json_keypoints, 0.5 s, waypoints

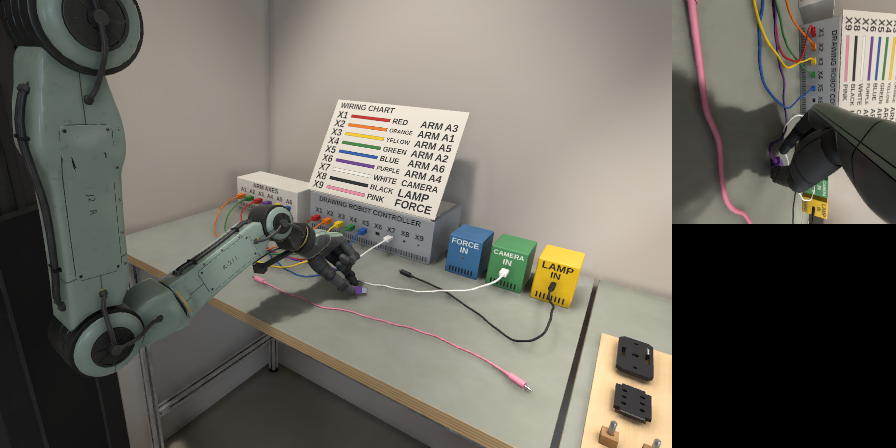R 337 404 23, 70 5 -71, -7 100 0, 12, tips 20 34 149, 21 77 150, 7 53 90, -13 48 80. Base. Camera 514 -430 493, -24 90 -36, 96 27 4
{"arm": {"points": [252.4, 398.8, 108.0, 338.0, 388.6, 22.9, 335.7, 420.4, 22.8], "thumb": [19.6, 34.2, 148.8], "index": [20.5, 77.5, 149.8], "middle": [7.4, 52.8, 89.8], "ring": [-13.5, 48.4, 79.8]}, "base": [0.0, 0.0, 0.000]}

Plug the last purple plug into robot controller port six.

{"arm": {"points": [287.4, 385.7, 142.6, 355.1, 381.5, 42.3, 348.9, 413.0, 42.0], "thumb": [19.4, 34.2, 148.8], "index": [19.8, 78.2, 149.8], "middle": [7.3, 52.7, 89.8], "ring": [-13.5, 48.4, 80.4]}}
